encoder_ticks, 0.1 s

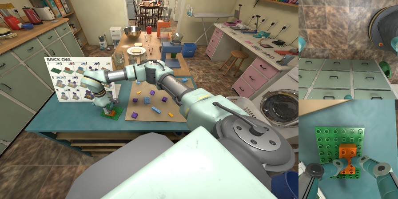R joints 80 13 -89 84 -133 106 116, 518 -11 916, 0 0 -100, -20 98 0, 72, tips 0 -9 147, 12 7 148, -95 55 130. L joints 104 80 -85 118 -128 133 -100, 359 429 1095, 0 0 -100, 0 -100 0, 142, tips 0 82 147, 71 -41 147, -71 -41 147. Torso joints 406. Base. Head -32 50. Camera 91 -38 1436, 54 -34 -77, -53 -85 0
2961,2192,1036,3007,531,3258,3372,72,0,-9,147,12,7,148,-95,55,130,3233,2962,1076,3387,591,3562,909,142,0,82,147,71,-41,147,-71,-41,147,406,0,0,2048,1685,2617

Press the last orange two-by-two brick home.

2961,2192,1036,3007,531,3259,3372,68,0,-9,147,7,4,147,-95,55,129,3233,2962,1076,3387,591,3562,909,142,0,82,147,71,-41,147,-71,-41,147,406,0,0,2048,1686,2617
